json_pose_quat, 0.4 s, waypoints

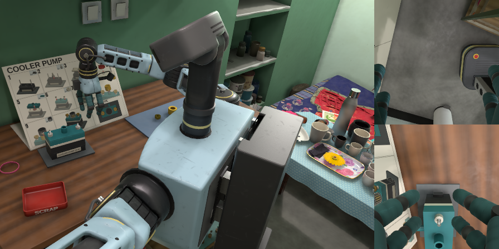R 545 -245 153, -1 -1 -100, -89 45 0, 36, tips 18 -26 131, 19 26 131, -19 26 131, -19 -27 131. L 338 472 221, 0 0 -100, 0 -100 0, 112, tips 19 66 131, 19 -66 131, -19 -66 131, -19 66 131. Base. Camera -160 576 811, 32 -78 -55, -89 -44 11
{"right": {"position": [0.545, -0.245, 0.153], "rotation": [0.005, 0.523, -0.852, 0.001], "gripper": 0.036, "thumb": [0.018, -0.026, 0.131], "index": [0.019, 0.026, 0.131], "middle": [-0.019, 0.026, 0.131], "ring": [-0.019, -0.027, 0.131]}, "left": {"position": [0.338, 0.472, 0.221], "rotation": [0.000, 1.000, 0.000, -0.001], "gripper": 0.112, "thumb": [0.019, 0.066, 0.131], "index": [0.019, -0.066, 0.131], "middle": [-0.019, -0.066, 0.131], "ring": [-0.019, 0.066, 0.131]}, "base": [0.000, 0.000, 0.000]}

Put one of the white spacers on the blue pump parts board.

{"right": {"position": [0.557, -0.215, 0.139], "rotation": [0.002, 0.522, -0.853, 0.002], "gripper": 0.035, "thumb": [0.018, -0.025, 0.131], "ring": [-0.019, -0.027, 0.132]}, "left": {"position": [0.337, 0.471, 0.221], "rotation": [0.001, 1.000, -0.001, 0.000]}, "base": [0.000, 0.000, -0.001]}
